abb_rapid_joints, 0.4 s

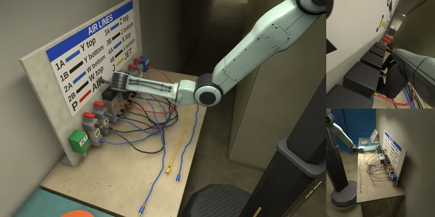R joints -49 26 68 -49 -89 100, 602 344 108, 29 1 -96, 64 -75 19, 12, tips 20 37 129, 23 83 131, 8 52 83, -14 50 73. Torso joints 794. Base. Camera -246 604 762, 66 -36 -66, -48 -88 0
MoveAbsJ [-49.2,26.2,68.4,-49.0,-89.3,100.4], vmax, fine, tool0;
g_MoveTo 11.8;
Set_thumb [20.5,36.9,128.6];
Set_index [22.6,83.2,130.6];
Set_middle [7.9,52.3,83.3];
Set_ring [-13.6,50.4,72.6];
Set_torso [793.9];
Set_base [0.0,0.0,0.0];

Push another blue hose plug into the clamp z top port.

MoveAbsJ [-50.5,22.6,79.0,-48.8,-92.7,94.8], vmax, fine, tool0;
g_MoveTo 10.5;
Set_thumb [21.7,35.7,128.5];
Set_index [22.8,78.2,130.6];
Set_middle [7.9,52.0,89.4];
Set_ring [-13.5,48.0,79.4];
Set_base [-0.1,0.0,0.0];
